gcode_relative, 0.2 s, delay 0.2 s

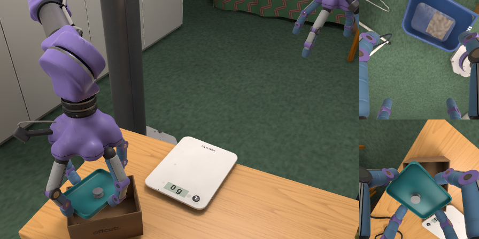R 719 -526 132, 10 -6 -99, -27 96 -8, 114, tips 0 -67 178, 54 0 178, -1 67 178, -50 0 178. L 736 258 232, 0 0 -100, 0 -100 0, 195, tips 0 110 179, 110 0 179, 0 -110 179, -110 0 179. Camera 1199 -715 679, -60 52 -60, 64 76 1

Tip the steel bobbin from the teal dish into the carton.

T1 G91 G1 X1.6 Y-0.9 Z0.2 A0.0 B0.0 C0.0 S99.7
T1 M100 (index) 0.4 -1.0 0.3
